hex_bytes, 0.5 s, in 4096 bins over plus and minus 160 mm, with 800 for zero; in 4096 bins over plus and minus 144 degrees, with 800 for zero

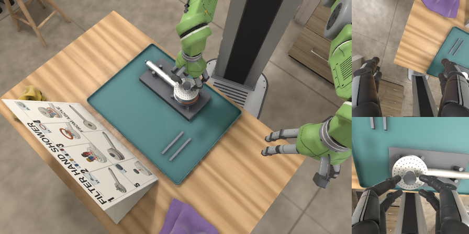R 39 776 455, 0 100 0, -81 0 59, 37, tips 18 -27 147, 18 27 147, -18 26 147, -18 -26 146. L 280 593 144, 0 100 0, -93 0 37, 126, tips 18 74 147, 18 -74 147, -18 -74 147, -18 74 147. Base. Camera 887, -1 92 38, 100 1 0

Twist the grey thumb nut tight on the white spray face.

8268737F78037FE679B3B800800800800800800800800800800800800800800800800800800000800800800800800800800800800800800800800800800
